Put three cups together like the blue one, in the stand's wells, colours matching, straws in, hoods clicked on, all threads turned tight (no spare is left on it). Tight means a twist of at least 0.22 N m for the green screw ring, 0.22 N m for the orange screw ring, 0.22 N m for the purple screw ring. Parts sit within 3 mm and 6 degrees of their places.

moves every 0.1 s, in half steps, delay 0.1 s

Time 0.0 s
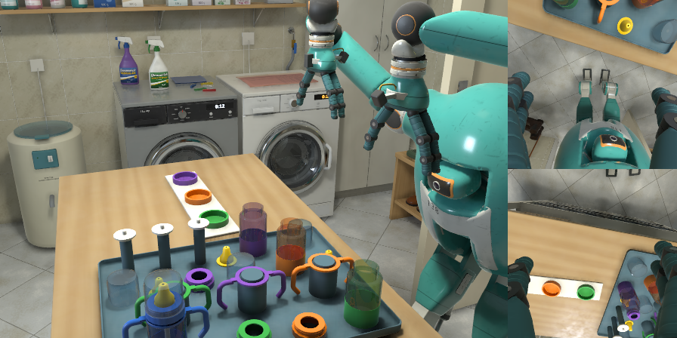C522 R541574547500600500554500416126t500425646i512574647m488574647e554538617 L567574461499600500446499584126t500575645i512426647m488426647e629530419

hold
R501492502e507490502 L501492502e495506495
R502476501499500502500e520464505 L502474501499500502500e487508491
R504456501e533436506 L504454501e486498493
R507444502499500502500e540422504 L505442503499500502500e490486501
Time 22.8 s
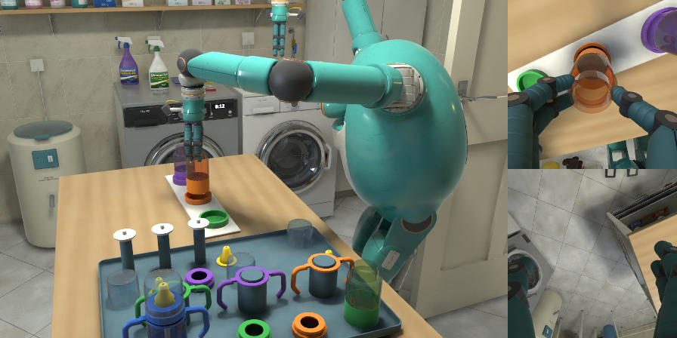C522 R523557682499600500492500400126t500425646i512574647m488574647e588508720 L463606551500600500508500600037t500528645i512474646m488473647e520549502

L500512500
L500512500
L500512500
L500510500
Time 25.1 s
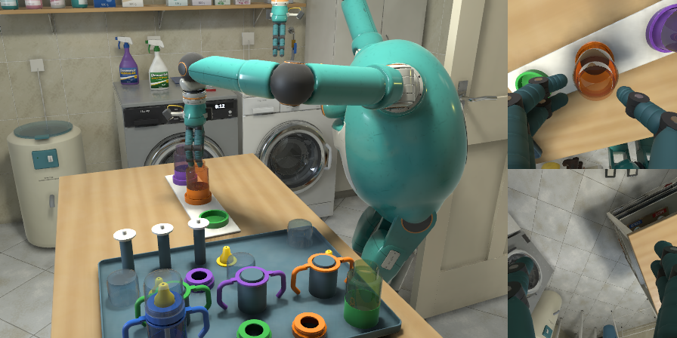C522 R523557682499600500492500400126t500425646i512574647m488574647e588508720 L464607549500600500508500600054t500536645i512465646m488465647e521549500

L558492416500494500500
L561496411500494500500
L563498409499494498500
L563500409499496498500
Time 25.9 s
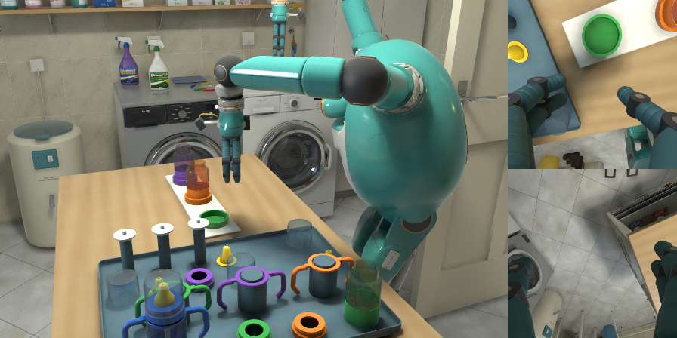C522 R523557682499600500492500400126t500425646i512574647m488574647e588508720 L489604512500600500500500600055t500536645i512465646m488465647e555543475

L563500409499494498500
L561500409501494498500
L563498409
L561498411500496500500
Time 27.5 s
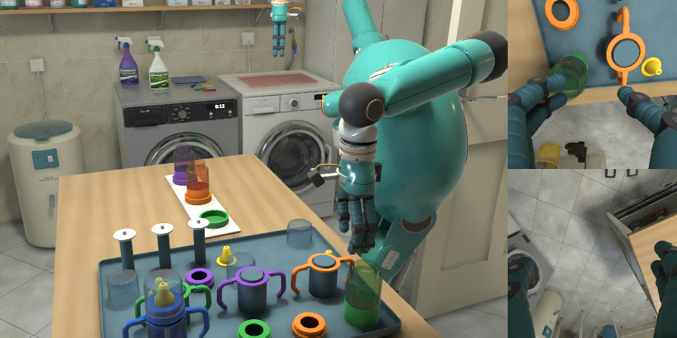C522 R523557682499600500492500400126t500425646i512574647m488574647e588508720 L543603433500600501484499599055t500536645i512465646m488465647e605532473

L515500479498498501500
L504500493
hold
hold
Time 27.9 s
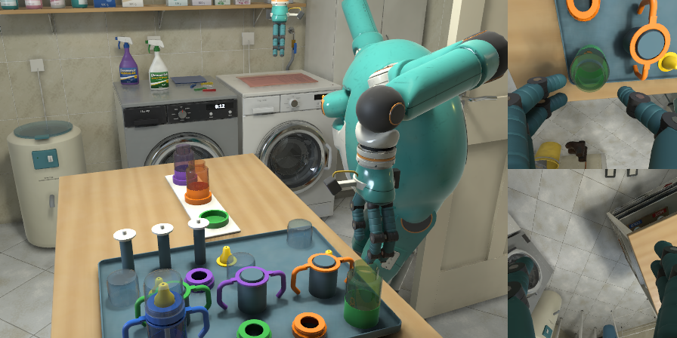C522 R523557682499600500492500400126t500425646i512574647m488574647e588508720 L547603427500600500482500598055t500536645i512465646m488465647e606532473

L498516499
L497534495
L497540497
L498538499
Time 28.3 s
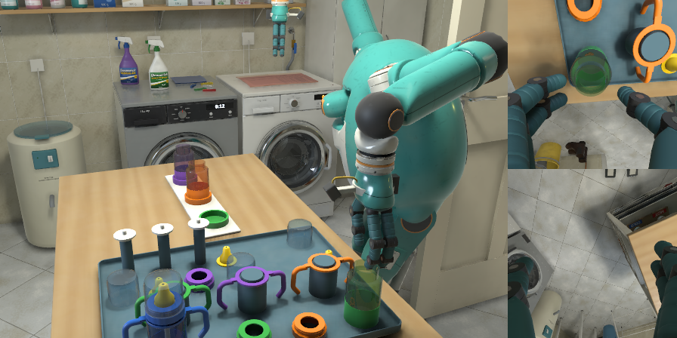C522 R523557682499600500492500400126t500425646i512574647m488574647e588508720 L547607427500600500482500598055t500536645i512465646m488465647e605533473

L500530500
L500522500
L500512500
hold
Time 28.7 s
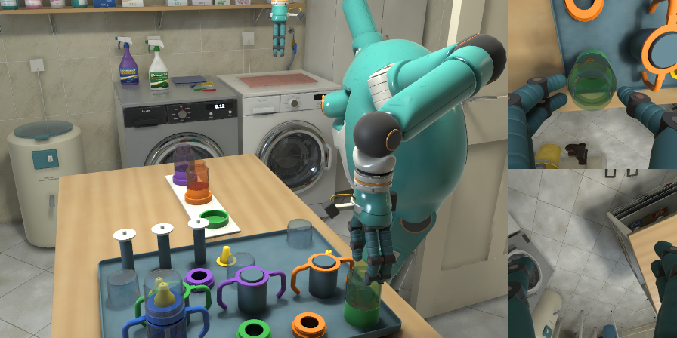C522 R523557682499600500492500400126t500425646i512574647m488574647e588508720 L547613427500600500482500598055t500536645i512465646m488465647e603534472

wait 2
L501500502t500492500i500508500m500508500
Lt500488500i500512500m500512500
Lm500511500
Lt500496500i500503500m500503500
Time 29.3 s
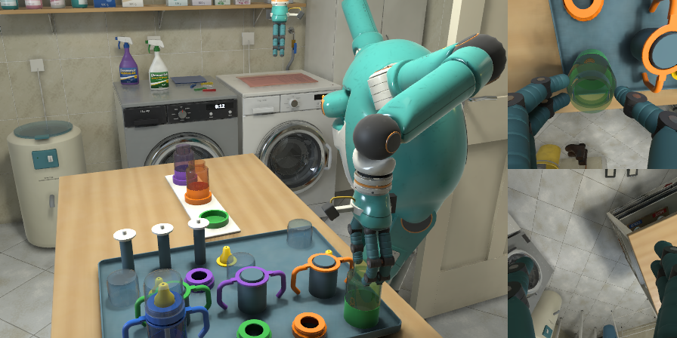C522 R523557682499600500492500400126t500425646i512574647m488574647e588508720 L547614427500600500482500598043t500530645i512470646m488470647e603534472

Lt500493498i500504499m500505499
Lt500488496i500508498m500509497
Lt500488496
L498496501t500486496i500511497m500511497
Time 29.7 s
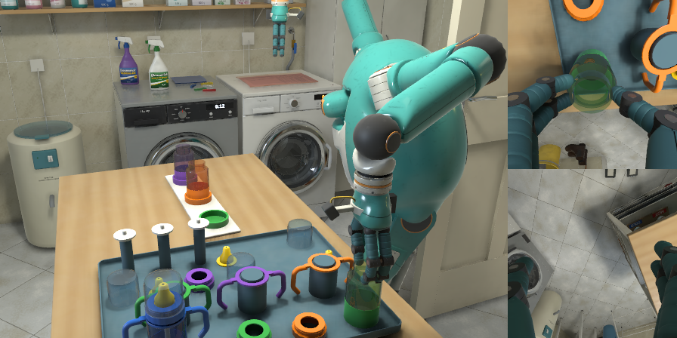C522 R523557682499600500492500400126t500425646i512574647m488574647e588508720 L547614427500600500482500598038t500527645i512473646m488472647e603534472

L499478502
L497456505m500512497
L490432515e512496505
L480416526e510494506
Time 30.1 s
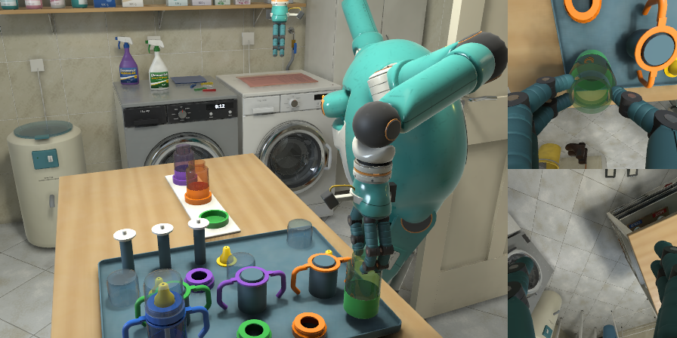C522 R523557682499600500492500400126t500425646i512574647m488574647e588508720 L546607428500600500482500598037t500527645i512473646m488473646e604533473

L469420539e501492504
L461434550e494492502
L449462563e487496497
L439486574
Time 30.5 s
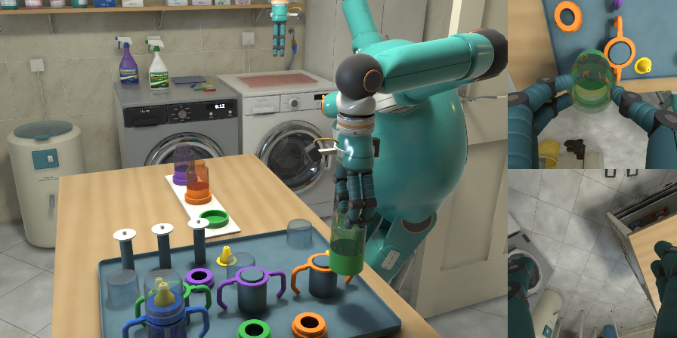C522 R523557682499600500492500400126t500425646i512574647m488574647e588508720 L539591437500600499482500598037t500527645i512473646m488473646e605531474

L437498581
L437502583
L437504581
L436510579500500500500
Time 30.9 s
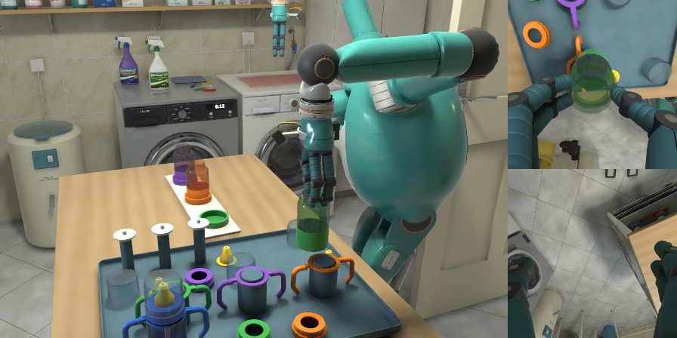C522 R523557682499600500492500400126t500425646i512574647m488574647e588507719 L525591455500600500482500598037t500527645i512473646m488473646e599531473

L436514579
L437516581
L437516581
L436516579
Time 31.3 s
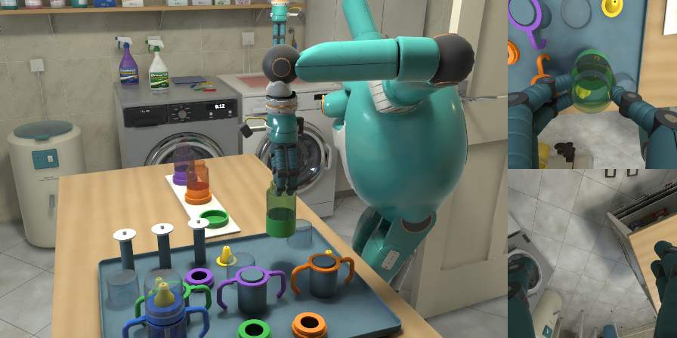C522 R523557682499600500492500400126t500425646i512574647m488574647e588507719 L511594473500600500482500598037t500527645i512473646m488473646e588533471

L435516582
L437516581
L436518579
L436516579
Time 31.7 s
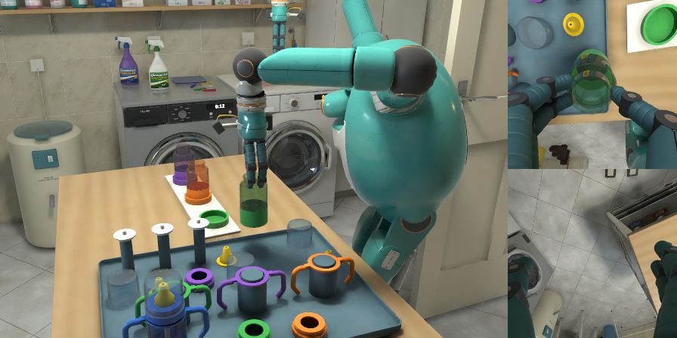C522 R523557682499600500492500400126t500425646i512574647m488574647e588507719 L497597491500600500482500598037t500527645i512473646m488473646e572538470

L438516579e418520520
L439516580e418518528
L440516578e422516533
L444522571e428522534
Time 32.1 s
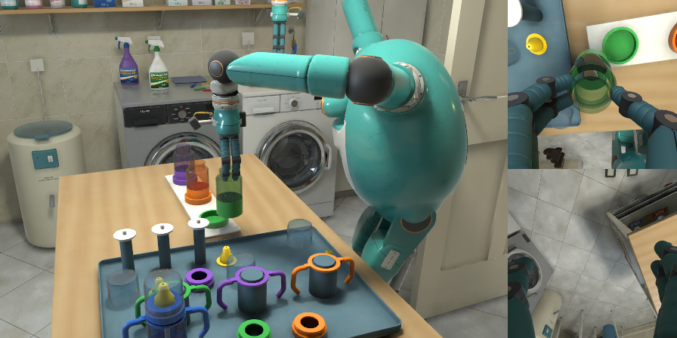C522 R523557682499600500492500400126t500425646i512574647m488574647e588507719 L484601508501600500482500598037t500527645i512473646m488473646e554543475

L456516553
L475524531
L489514513
L497504503
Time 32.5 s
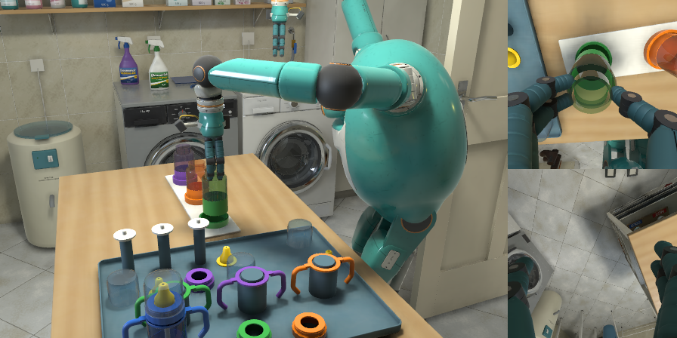C522 R523557682499600500492500400126t500425646i512574647m488574647e588508720 L476605518501600500482500598037t500527645i512473646m488473646e541547481

hold
hold
L500502500
L496506501
L496508501
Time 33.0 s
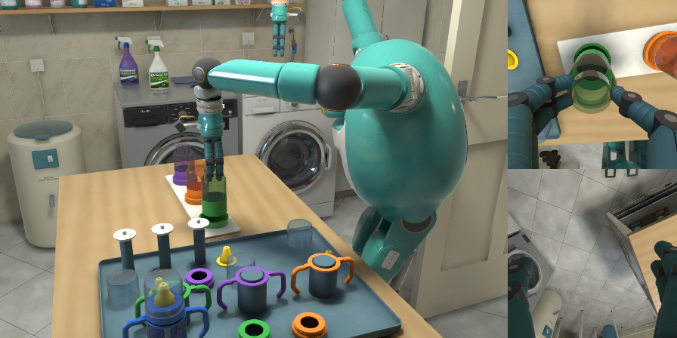C522 R523557682499600500492500400126t500425646i512574647m488574647e588508720 L475606519500600500482500598037t500527645i512473646m488473646e541548481

L498510501
L498512501
L500512500
L500510500
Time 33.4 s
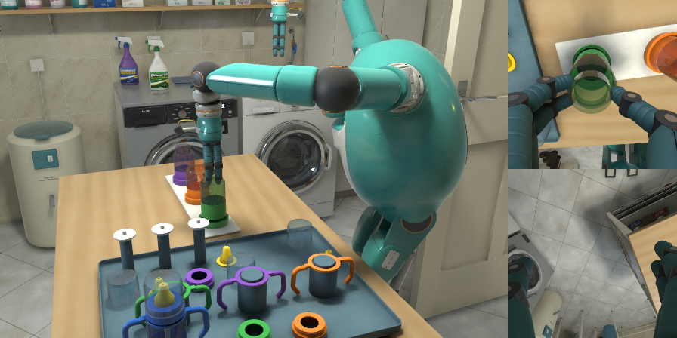C522 R523557682499600500492500400126t500425646i512574647m488574647e588508720 L475608519500600500482500598037t500527645i512473646m488473646e540549482

L500510500
L500510500
L500512500
L500512500
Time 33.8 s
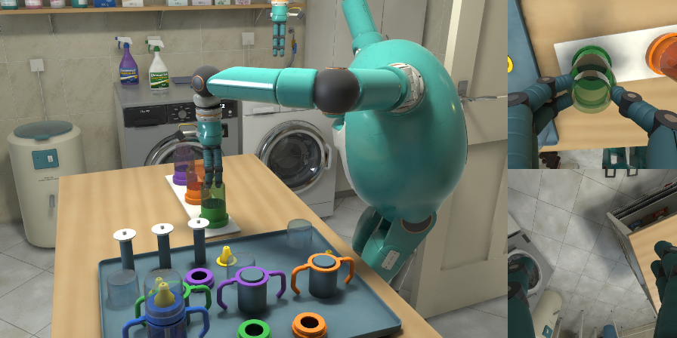C522 R523557682499600500492500400126t500425646i512574647m488574647e588508720 L475610519500600500482500598037t500527645i512473646m488473646e540549481

L500512500
L500508500
hold
hold
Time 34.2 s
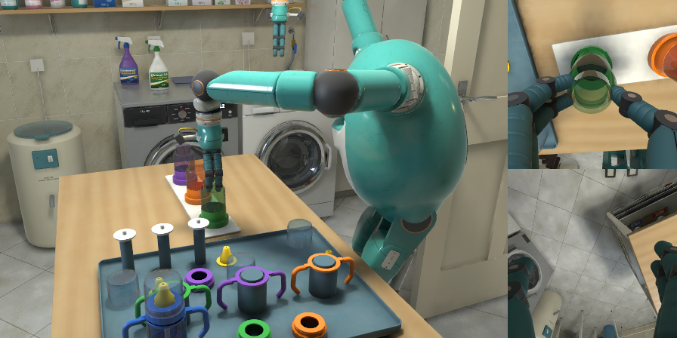C522 R523557682499600500492500400126t500425646i512574647m488574647e588508720 L475613519500600500482500598037t500527645i512473646m488473646e540550481

L500502500t500490497i500508498m500509498
Lt500496499i500503499m500504499
Lt500501500i500499500m500499500
L500500500t500502500i500498500m500498500
L500494500t500503500i500497500m500497500
L499484498t500504500i500496500m500496500
L503470489t500511500i500489500m500489500
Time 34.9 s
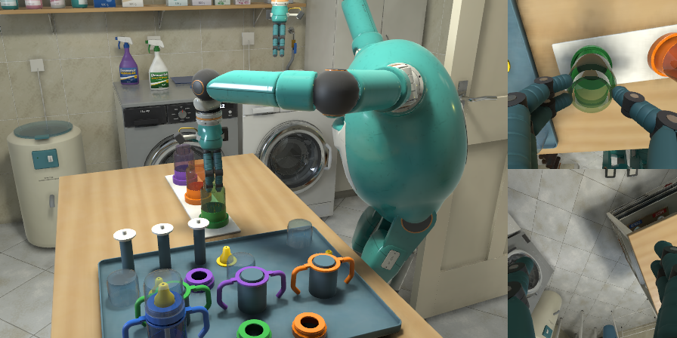C522 R523557682499600500492500400126t500425646i512574647m488574647e588508720 L475612519500600500482500598043t500530645i512470646m488470647e540550481

L508464475500502500500t500513500i500488500m500488500
L517468446500506500500i500490500
L523478422500508500500
L527492408500508500500
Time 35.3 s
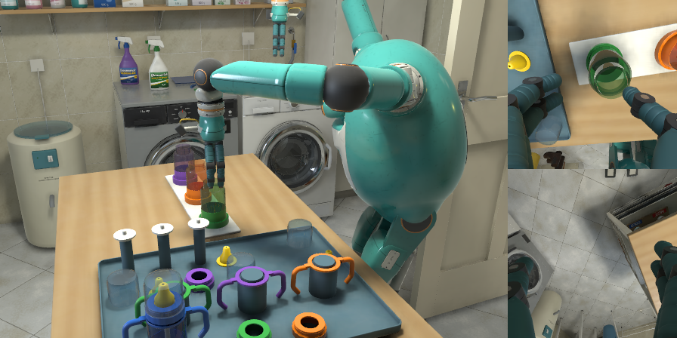C522 R523557682499600500492500400126t500425646i512574647m488574647e588508720 L477605510500600500485500599067t500543645i512459646m488459647e544548479

L528504404500508500500
L530510401500510500500
L530512401500510500500
L530512401500510500500
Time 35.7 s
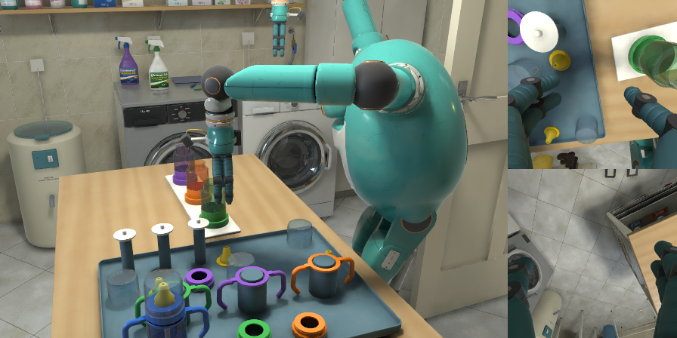C522 R523557682499600500492500400126t500425646i512574647m488574647e588508720 L484606486500600500493500600069t500544645i512458646m488458647e558545473

L529512399500510500500
L528512402499508498500
L528512404499508498500
L528514404498510501500
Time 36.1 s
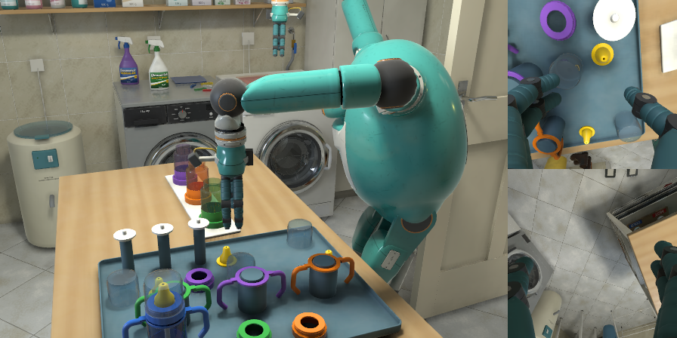C522 R523557682499600500492500400126t500425646i512574647m488574647e588508720 L490609467500600501498499600069t500544645i512458646m488458647e564544471

L530512403498510501500
L529510405500508500500
L524510413500508500500
L519510431500506500500
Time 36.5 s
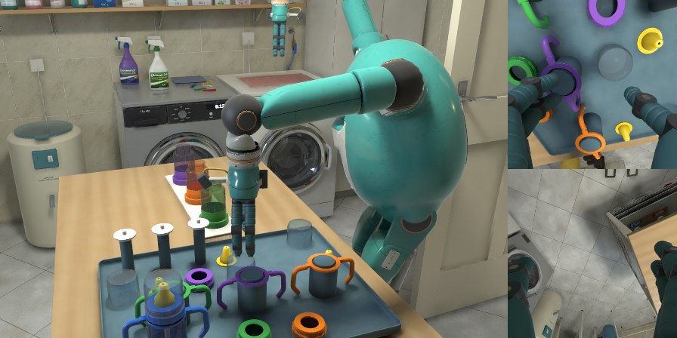C522 R523557682499600500492500400126t500425646i512574647m488574647e588508720 L496612443500600500506500600069t500544645i512458646m488458647e566545470

L513506455500504500500
L506502478
L502500493498502501500
hold
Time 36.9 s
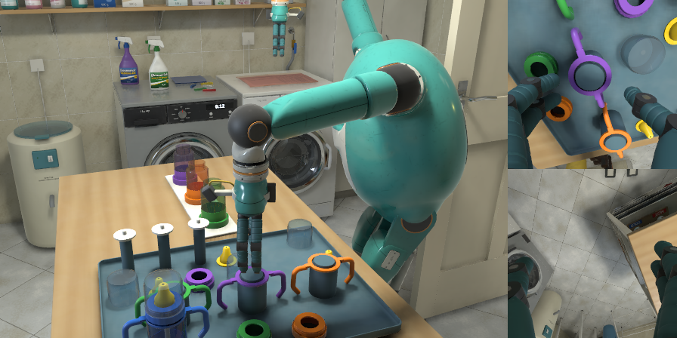C522 R523557682499600500492500400126t500425646i512574647m488574647e588508720 L498612437500600501508499600069t500544645i512458646m488458647e565546470

hold
L498518499
L497534497
L499542498
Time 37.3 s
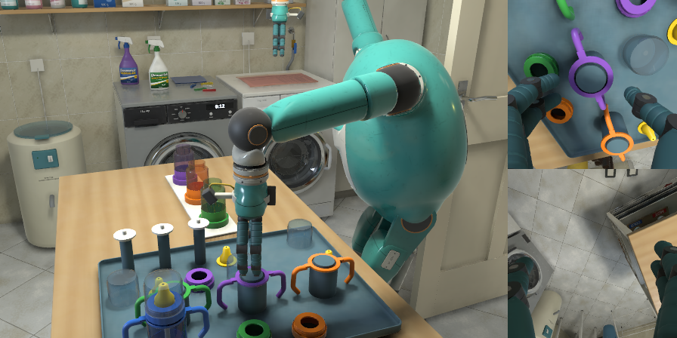C522 R523557682499600500492500400126t500425646i512574647m488574647e588508720 L498615437500600500508500600069t500544645i512458646m488458647e565546470

L500538500
L500532500
L500522500
L500512500
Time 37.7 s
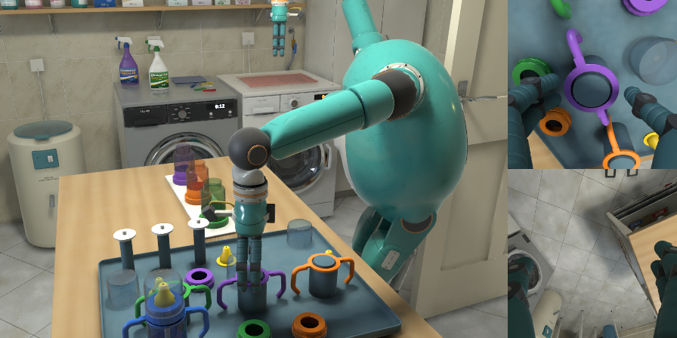C522 R523557682499600500492500400126t500425646i512574647m488574647e588508720 L498623437500600500508500600069t500544645i512458646m488458647e564549470

hold
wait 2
L500500500t500495500i500505500m500505500
hold
Lt500495500i500505500m500505500
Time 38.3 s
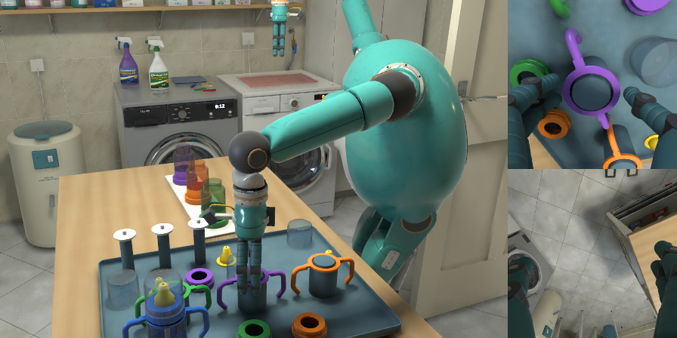C522 R523557682499600500492500400126t500425646i512574647m488574647e588508720 L498624437500600500508500600063t500540645i512461646m488461647e564549470

Lt500495500i500505500m500505500
Lt500498500i500502500m500502500
Lt500494500i500504500m500505500
Lt500490498i500507499m500508499
L500498500t500489498i500508499m500509499
L500478500t500488498i500509499m500510499
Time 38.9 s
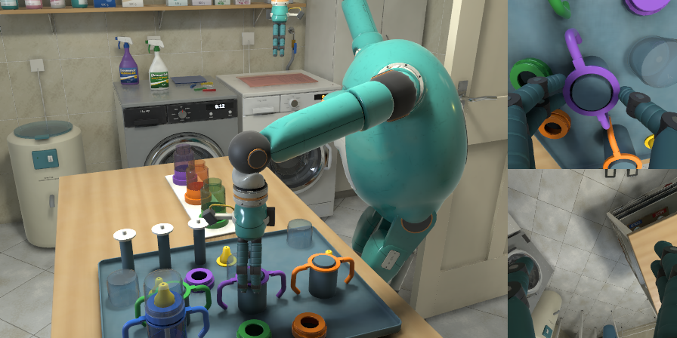C522 R523557682499600500492500400126t500425646i512574647m488574647e588508720 L498624437500600500508500600054t500536645i512465646m488464647e564549470

L499454502m500511498
L498434509
L493426520m500510498
L484438548
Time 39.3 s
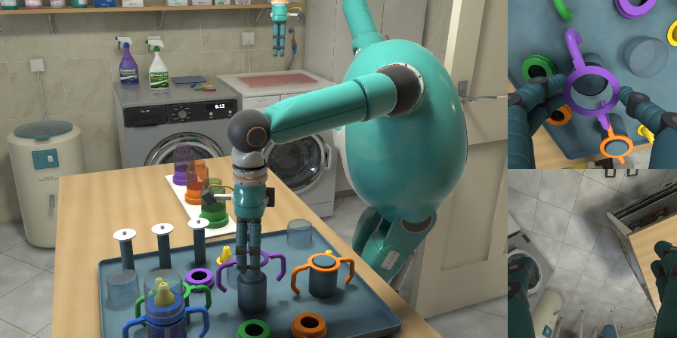C522 R523557682499600500492500400126t500425646i512574647m488574647e588508720 L498613438500600500508500600054t500536645i512466646m488465647e565547470

L474454575t500490498i500507499m500509499
L470464591
L467466596m500508499e489488507
L467468596
